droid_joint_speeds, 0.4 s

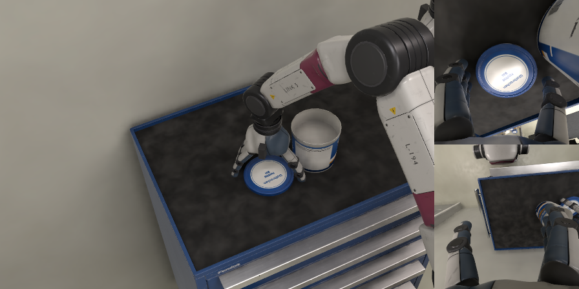R joints 155 -3 46 85 -19 -73 -41, 460 26 245, 0 0 -100, 0 100 0, 126, tips 0 -75 145, 23 74 147, 0 74 147, -23 74 147. L joints 137 -1 -17 95 19 -43 23, 547 340 23, 0 0 -100, -65 -76 0, 126, tips 0 76 145, 23 -74 146, 0 -74 147, -23 -74 147. Torso joints 230. Camera -146 671 982, 64 -20 -75, -39 -92 -9

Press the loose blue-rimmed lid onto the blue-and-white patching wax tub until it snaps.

[0.00, 0.00, 0.00, 0.00, 0.00, 0.00, 0.00, 0.00, 0.000, 0.000, 0.000, 0.000, 0.000, 0.000, 0.000, 0.000, 0.000, 0.000, 0.000, 0.000, -0.04, 0.01, 0.01, 0.00, 0.01, 0.04, -0.01, 0.00, 0.000, 0.000, 0.000, 0.000, 0.000, 0.000, 0.000, 0.000, 0.000, 0.000, 0.000, 0.000, 0.000]
